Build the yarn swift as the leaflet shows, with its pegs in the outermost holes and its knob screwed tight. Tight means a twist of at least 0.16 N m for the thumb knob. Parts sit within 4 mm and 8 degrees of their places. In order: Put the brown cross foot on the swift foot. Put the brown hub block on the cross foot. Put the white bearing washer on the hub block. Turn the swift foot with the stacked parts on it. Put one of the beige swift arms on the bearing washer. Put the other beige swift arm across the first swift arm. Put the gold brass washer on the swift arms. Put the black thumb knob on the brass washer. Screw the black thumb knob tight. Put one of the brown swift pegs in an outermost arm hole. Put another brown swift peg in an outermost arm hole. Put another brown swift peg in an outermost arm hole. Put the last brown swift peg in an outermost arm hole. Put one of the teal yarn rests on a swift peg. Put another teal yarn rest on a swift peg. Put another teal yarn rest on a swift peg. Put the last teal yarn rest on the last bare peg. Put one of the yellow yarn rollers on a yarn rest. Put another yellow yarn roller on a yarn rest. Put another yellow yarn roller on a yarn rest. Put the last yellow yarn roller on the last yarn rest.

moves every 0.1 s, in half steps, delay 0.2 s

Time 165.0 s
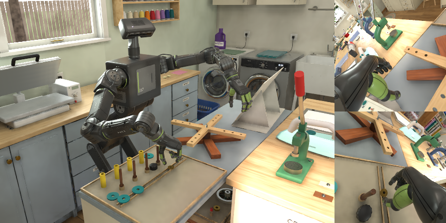C521 R501653506500600501594500533023t515521624i515573626m506544574r490540566l479539560e419629531 L585626587500600500443500582065t515493625i521414625m504414626r488413622l473411609e565580684

R498496502
R500496502
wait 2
Rt500498501i500503501
Rt500489502i500513502
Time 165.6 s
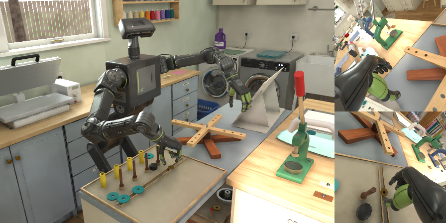C521 R501653506500600501594500535023t515521624i515573626m506544574r490540566l479539560e419629531 L585626587500600500443500582065t515493625i521414625m504414626r488413622l473411609e565580684

Rt500478501i500523500
Rt500473498i500526497
Rt500478497i500519496
hold
hold
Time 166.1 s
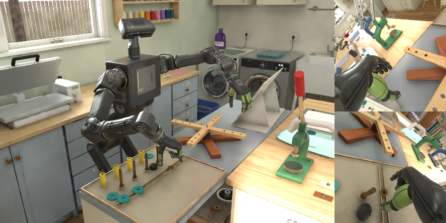C521 R501653506500600501594500535054t515500626i515596626m506544574r490540566l479539560e419629531 L585626587500600500443500582065t515493625i521414625m504414626r488413622l473411609e565580684

hold
hold
Rt500503501i500498501
R498498502t500515501i500483499
R499500504t500516501
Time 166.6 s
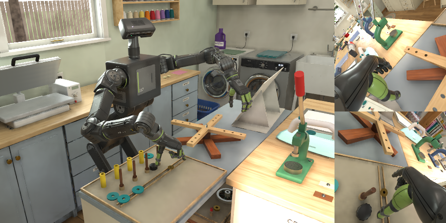C521 R501653506500600501594500535072t515488623i515606623m506544574r490540566l479539560e419629531 L585626587500600500443500582065t515493625i521414625m504414626r488413622l473411609e565580684

R501504504t500512499i500487495
R501506504t500508494i501487484
R498508502t500510486i501488485
R498510502t501510484i502490490
